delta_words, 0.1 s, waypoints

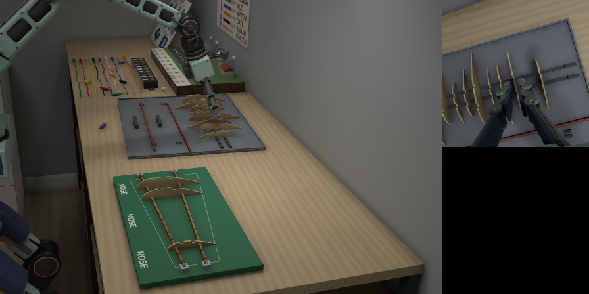R 1 607 1606, 32 94 7, 23 -1 -97, 11. Base. Camera 1537, 1 42 91, 100 -3 0

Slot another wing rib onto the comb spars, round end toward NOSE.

R right 2 down 11 away 4 tipaway 0 close 1 B500500500
